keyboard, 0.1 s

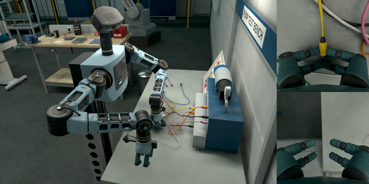R -16 733 661, 0 100 0, 27 0 96, 29, tips 19 -22 109, 19 23 109, -19 23 109, -19 -23 109. L 61 924 1108, 1 100 0, 70 -1 -71, 8, tips 19 12 107, 19 -12 107, -19 -5 106, -19 5 106. Base. Camera 917, -3 50 87, 100 6 0

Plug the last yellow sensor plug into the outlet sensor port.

L> x8
